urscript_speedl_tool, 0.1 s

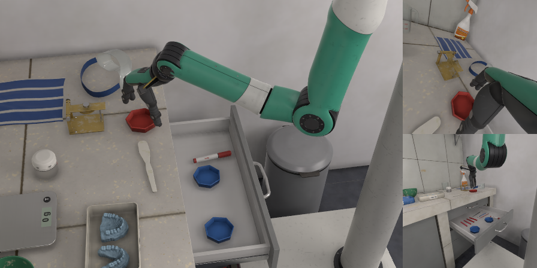R -158 1113 1235, 1 100 0, -67 1 74, 116, tips 21 -10 153, 30 126 155, 6 126 155. Camera 1927, 1 70 71, 100 -1 0

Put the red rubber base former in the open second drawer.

speedl(in_tool([0.006, -0.004, -0.002, 0.00, 0.00, 0.00]), a=5)
rq_move(7)
set_thumb([0.000, 0.000, 0.000])
set_index([0.000, 0.000, 0.000])
set_middle([0.000, 0.000, 0.000])
